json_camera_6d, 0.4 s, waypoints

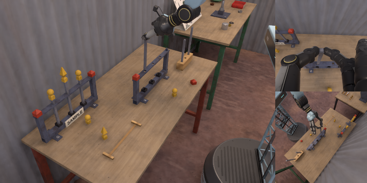R 48 -292 1298, -63 21 74, 56 -54 63, 6, tips 0 -15 175, 30 102 174, 0 14 177, -30 94 176. Base. Camera 964, 0 -79 -61
{"arm": {"position": [0.048, -0.292, 1.298], "rotation": [-0.528, -0.819, -0.223, 0.563, -0.535, 0.629], "gripper": 0.006, "thumb": [0.000, -0.015, 0.175], "index": [0.030, 0.102, 0.174], "middle": [0.000, 0.014, 0.177], "ring": [-0.030, 0.094, 0.176]}, "base": [0.000, 0.000, 0.000]}

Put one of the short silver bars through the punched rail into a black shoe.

{"arm": {"position": [0.048, -0.285, 1.304], "rotation": [-0.537, -0.815, -0.220, 0.556, -0.537, 0.634], "gripper": 0.000, "thumb": [0.000, 0.002, 0.167], "index": [0.030, 0.108, 0.170], "middle": [0.000, -0.013, 0.165], "ring": [-0.030, 0.094, 0.176]}, "base": [-0.001, 0.000, 0.000]}
